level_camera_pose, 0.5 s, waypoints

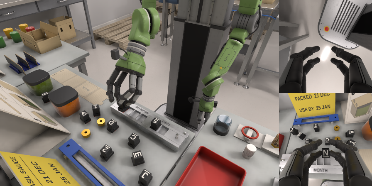R -72 372 420, -34 75 -57, -78 12 61, 15, tips 18 -16 146, 18 16 147, -18 17 147, -18 -17 147. L 318 740 666, 0 100 0, 30 0 95, 30, tips 18 23 147, 18 -23 146, -18 -23 146, -18 23 146. Base. Camera 1317, -2 64 77, 100 3 0
R482593355466575443422512561015t500500500i500500500m500500500r500500500 L579685416500600500530500595030t500500500i500500500m500500500r500500500 B500500500

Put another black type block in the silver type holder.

R486597360465576445423510563015m500491497r500510496 L579685416500600500530500595031i500500501m500500501r500500501
